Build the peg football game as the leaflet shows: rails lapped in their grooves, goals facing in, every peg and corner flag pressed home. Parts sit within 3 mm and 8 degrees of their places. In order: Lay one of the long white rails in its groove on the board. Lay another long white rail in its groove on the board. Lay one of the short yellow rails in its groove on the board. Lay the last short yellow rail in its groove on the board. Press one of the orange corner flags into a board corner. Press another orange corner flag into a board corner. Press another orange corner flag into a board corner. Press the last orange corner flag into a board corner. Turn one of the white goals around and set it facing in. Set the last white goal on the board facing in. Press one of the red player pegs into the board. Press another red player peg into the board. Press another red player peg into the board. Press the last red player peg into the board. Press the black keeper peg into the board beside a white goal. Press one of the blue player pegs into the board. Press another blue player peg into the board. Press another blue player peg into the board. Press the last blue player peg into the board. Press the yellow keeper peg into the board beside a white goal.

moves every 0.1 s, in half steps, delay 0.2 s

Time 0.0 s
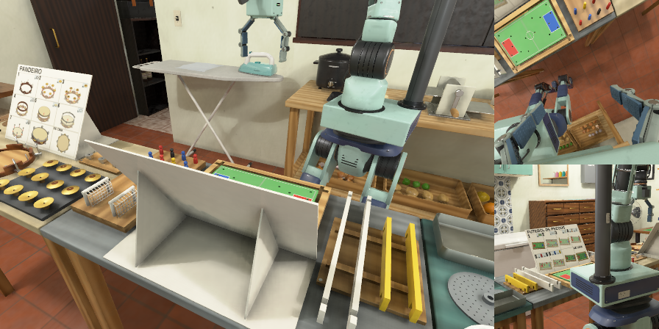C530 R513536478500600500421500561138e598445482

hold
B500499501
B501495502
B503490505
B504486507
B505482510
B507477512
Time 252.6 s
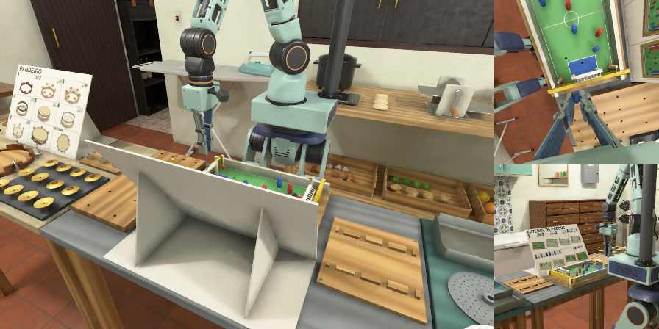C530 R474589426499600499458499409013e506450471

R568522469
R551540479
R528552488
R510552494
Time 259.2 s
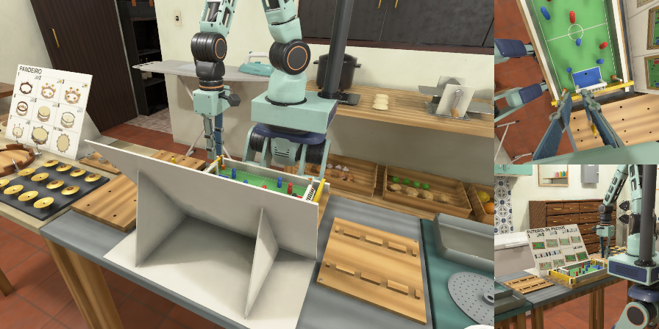C530 R473591426501600499458499409025e502452470

R418502530
R415502529501500502500
R417506528501500502504
R427518527
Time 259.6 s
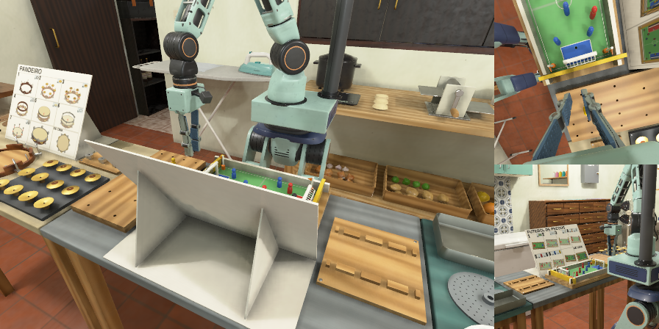C530 R455592432501600499458499409025e494455473

R442534523
R466552513
R489560502501500502497
R502548496
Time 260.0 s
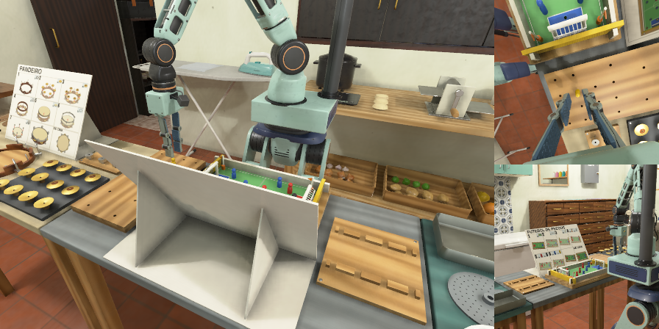C530 R442599437501600499458500409029e483461474

R503530498
R503514501
hold
R500500500
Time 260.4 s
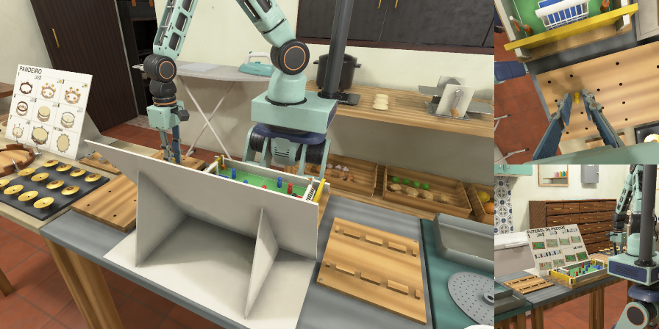C530 R442606436500600499458500409026e479465471

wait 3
R497500499500500500495
R496500500500500500474
hold
R498500501
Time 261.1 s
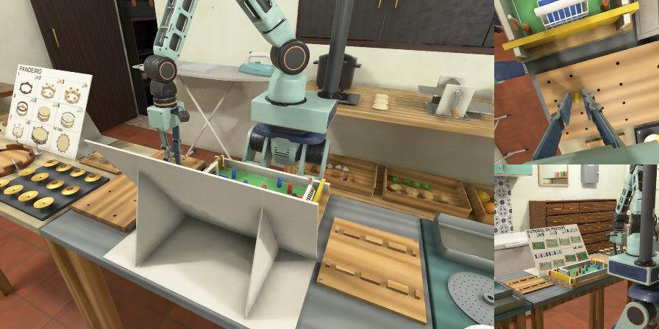C530 R442606436500600499458500409019e479465471

hold
hold
hold
R497488499
R497474499
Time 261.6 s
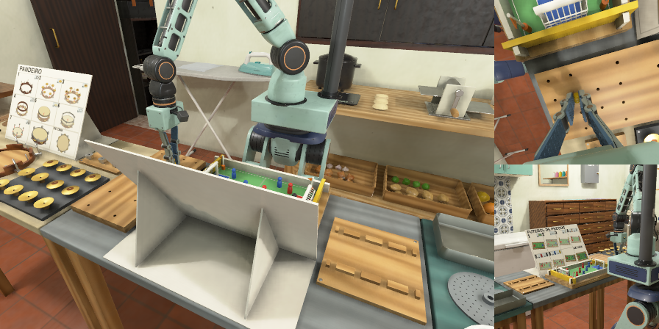C530 R442606436500600499458500409013e479465471

R498450501
R503430501
R519432489
R537448476
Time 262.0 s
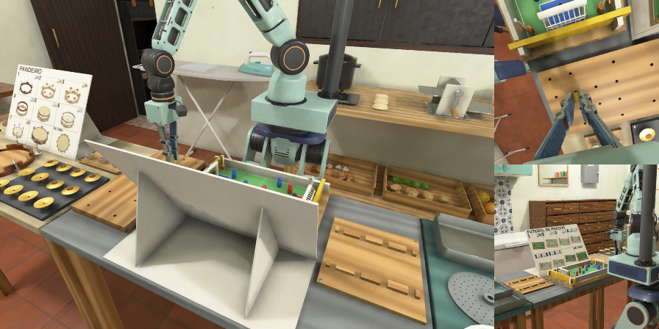C530 R441598436500600499458499409013e485460474

R558470464
R574488456
R579498453
R578500452
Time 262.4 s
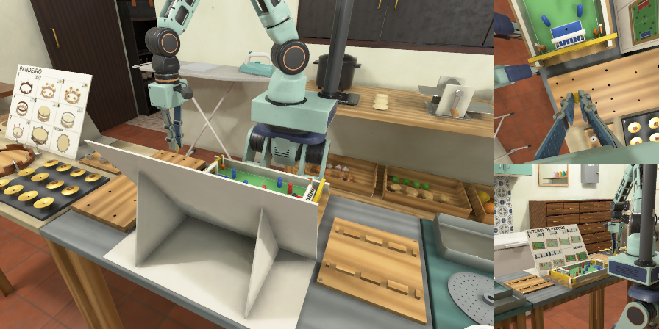C530 R451589431500600499458499409013e495455473

R575502451
R575504451
R575510454
R570518457
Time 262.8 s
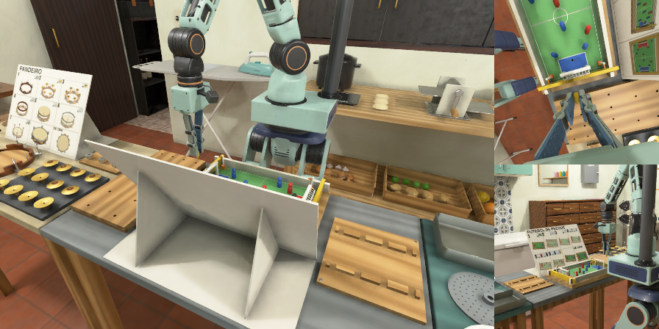C530 R468589420500600500458499409013e501453468

R547542470
R520562486
R504556495
R502534499
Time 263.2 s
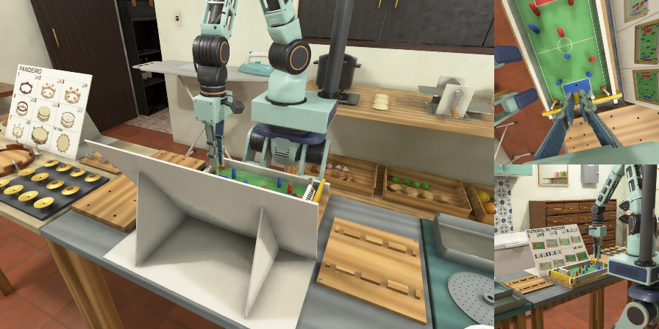C530 R481595413500600500458500409013e499456459

R502514499
hold
R498500501
hold
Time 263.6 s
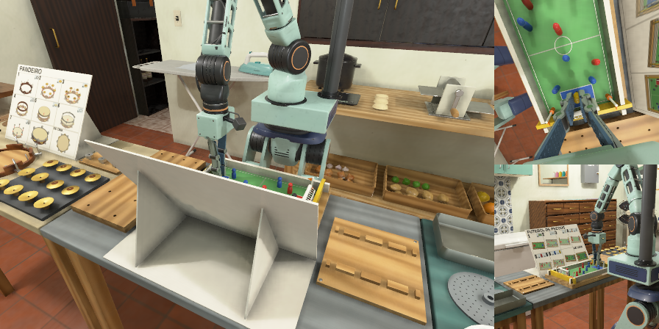C530 R481602412500600499458500409013e497458456

hold
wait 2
R501502497
hold
R500500500
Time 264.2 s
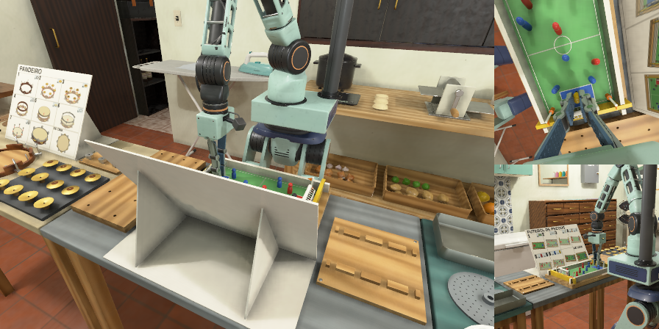C530 R481602412500600499458500409013e497458456

hold
hold
hold
R502502499
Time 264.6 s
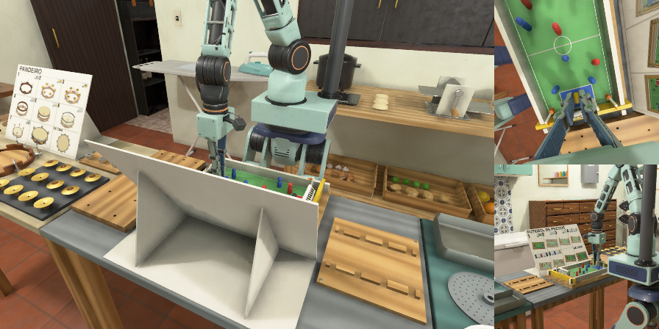C530 R481602412500600499458500409013e497458456

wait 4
R502502499
R503502498
R502502499
R502502499
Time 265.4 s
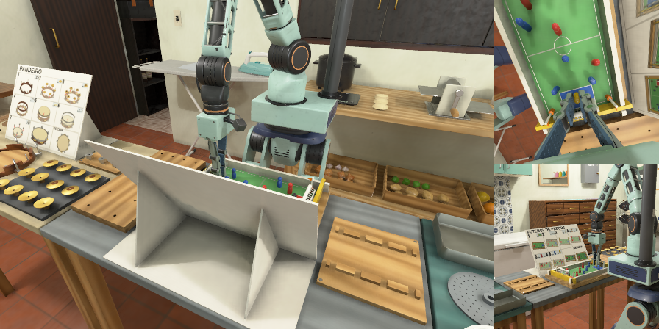C530 R481603412500600499458500409013e497458456

hold
R500500500
hold
hold
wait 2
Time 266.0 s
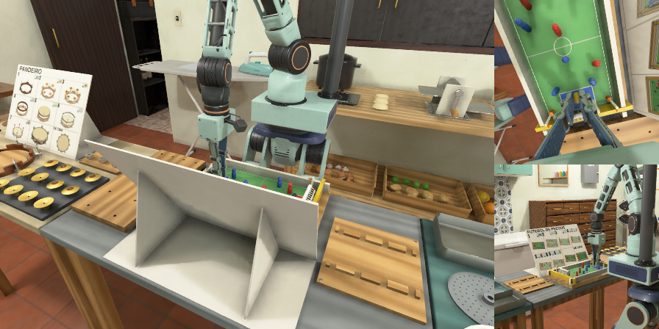C530 R481603412500600499458500409013e497458456

R499500503
hold
R500502500
R499504498
R499504498
R499506498
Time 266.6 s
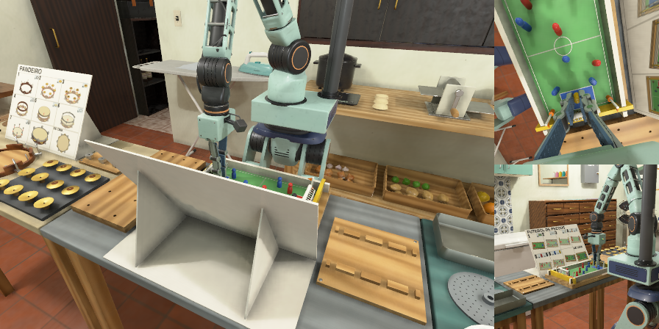C530 R481603412500600500458500409013e496459455

hold
R499504498
R499504498
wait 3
R500504500
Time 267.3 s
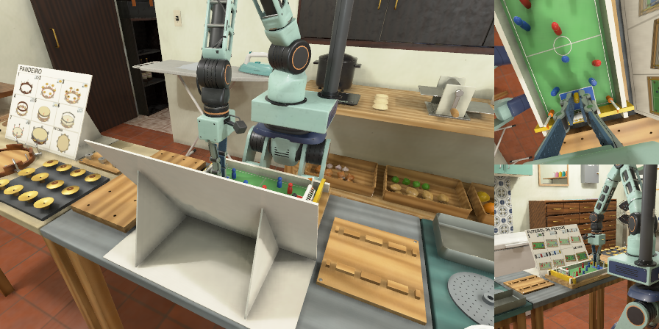C530 R481604412500600500458500409013e496459455

R500506500
R500508500
R500508500
hold
R501508502
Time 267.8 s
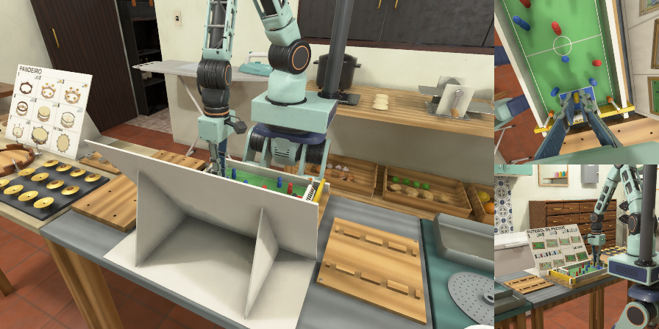C530 R481604412500600499458500409013e496459455

R500510500
R500510500
R498510501
R498510501
R498510501
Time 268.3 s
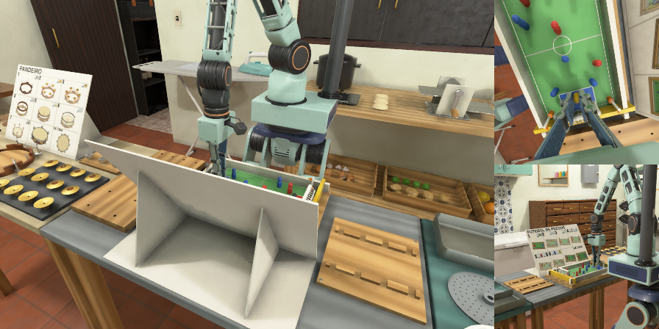C530 R481605412500600499458500409013e496460454

hold
R499508503
hold
hold
R498504501
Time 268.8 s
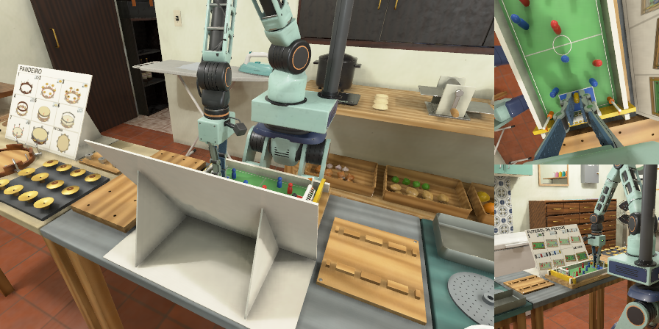C530 R481605412500600499458499409013e495460454

R498500501500500500514
R500500500500500500509
hold
R500500500
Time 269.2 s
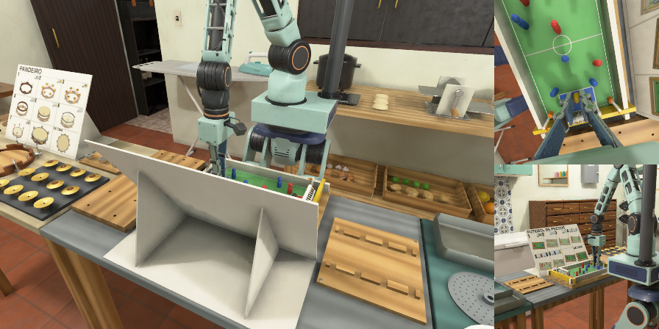C530 R481605412500600499458499409022e495460454

hold
hold
R500488500
R501476502
R499464503
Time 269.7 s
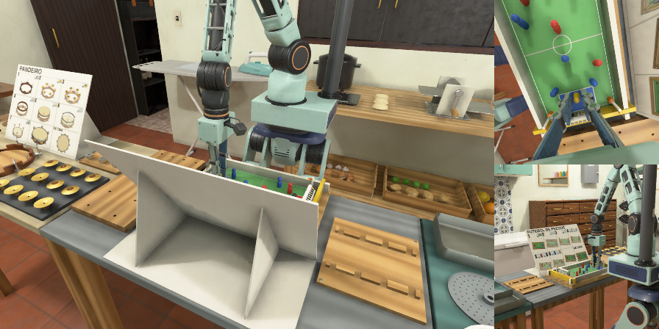C530 R481604412500600499458499409022e496459455

R498456501
R499446498
R500438500500500500523
R496436509
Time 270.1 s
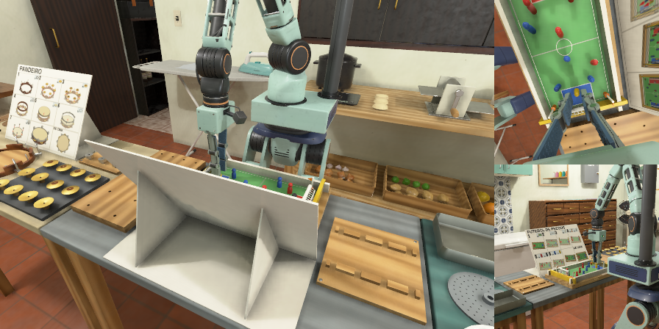C530 R481595412500600499458499409022e501455461

R488438519502500499540
R482440525502500499536
R477444528500500500540
R474452531500500500532
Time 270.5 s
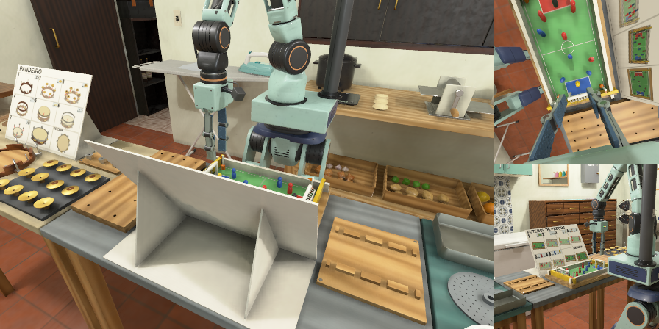C530 R479581416500600499458499409063e510449470

R474458531502500499540
R479464527502500499528
R481470523500500500532
R485478518
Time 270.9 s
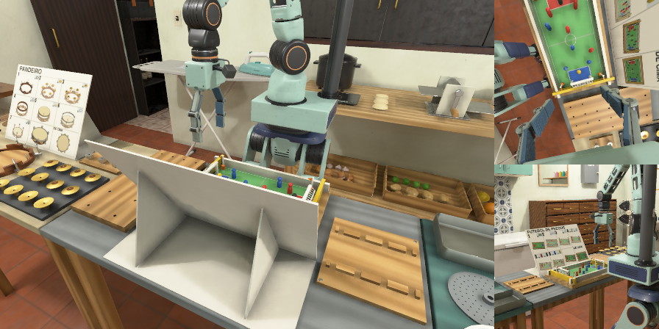C530 R474571422500600499458499409120e517447475

R488484514
hold
hold
hold
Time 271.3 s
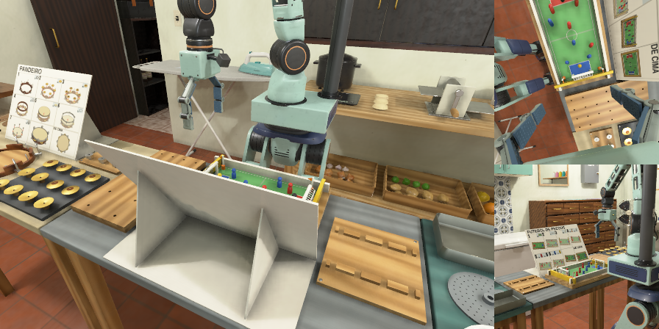C530 R471567425500600499458499409138e520446477

hold
hold
hold
hold
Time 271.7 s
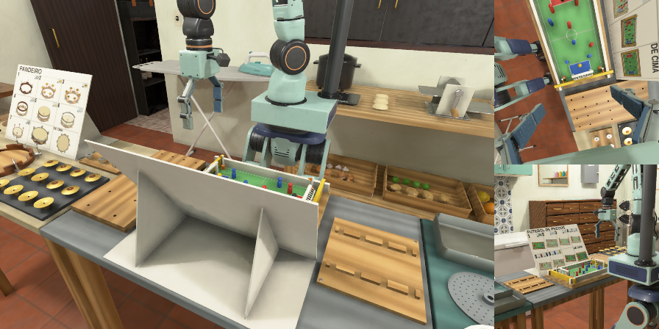C530 R471568425500600499458499409138e520446477

hold
hold
hold
hold
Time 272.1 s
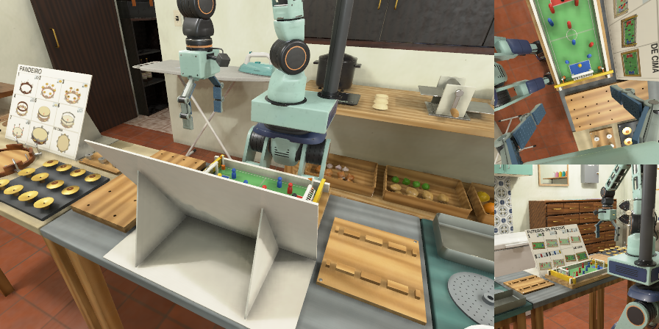C530 R471568425500600499458499409138e520446477

done
